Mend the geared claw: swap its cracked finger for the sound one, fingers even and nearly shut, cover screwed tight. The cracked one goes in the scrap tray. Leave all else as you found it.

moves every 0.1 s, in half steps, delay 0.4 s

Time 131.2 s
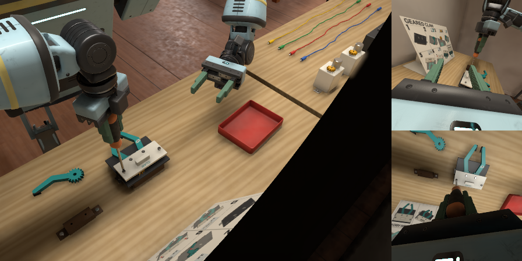C548 R457626357501600501529499596029e394562311 L507625390453500412412501547060e534561482

R499508496499466502500
hold
hold
hold
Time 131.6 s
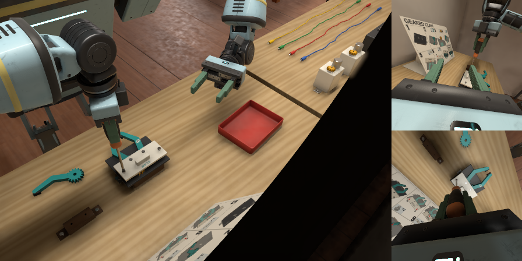C548 R457625357501600501462500593029e395565311 L507625390453500412412501547060e534561482

R499504497
R499498497
R499494497
R499490497
R498492499497500501500
hold
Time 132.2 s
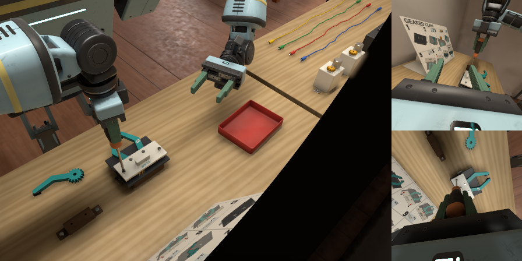C548 R457625357500600501453499588029e394566311 L507625390453500412412501547060e534561482

hold
hold
R502498501500522500500
R502498501500548500500
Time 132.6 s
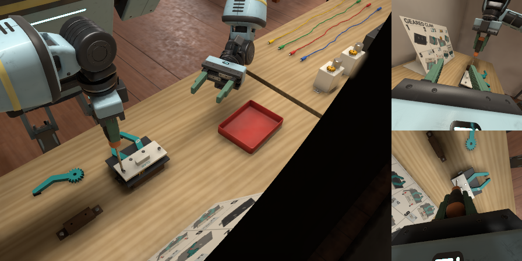C548 R456624356500600500453499588029e395565311 L507625390453500412412501547060e534561482

R500500500500574500500
R499500502500594500500e497482503
R500498500500602500500
R501498498500604500500
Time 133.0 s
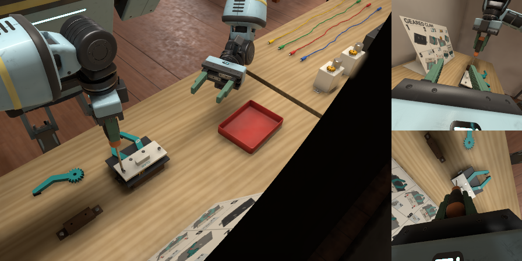C548 R457624357500600500464500593029e395564311 L507625390453501412412501547060e534561482

R500502500500606500500e497482503
R498498499501606498500
R498498499501604498500
R500500500500604500500e500480506
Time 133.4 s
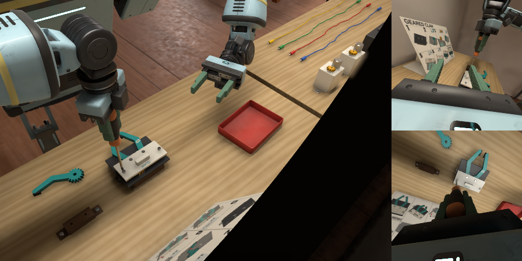C548 R457624357500600500531500595029e395561312 L507625390452500412412501548060e534561482

R500500500500606500500
R502500501500606500500
R499502502500604500500e499478508
R500500500500606500500
